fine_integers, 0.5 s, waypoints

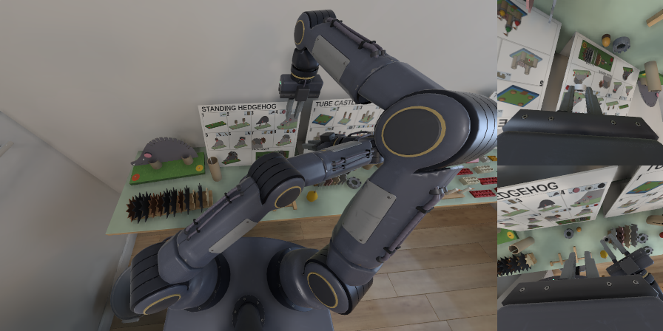R 504 -146 332, 0 0 -100, 1 -100 0, 16. L 491 -236 199, 65 44 -62, -56 83 0, 21. Base. Head 0 54. Camera 47 0 683, 58 0 -82, 0 -100 0
50372,-14615,33186,-31373,-91,32,1637,49059,-23591,19887,-6609,21579,3239,2085,0,0,0,-15,9511

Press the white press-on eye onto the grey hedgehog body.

50342,-14692,33187,-31357,-84,12,1637,48994,-23675,19893,-6588,21568,3239,0,-1465,12534,2047,-33,9502
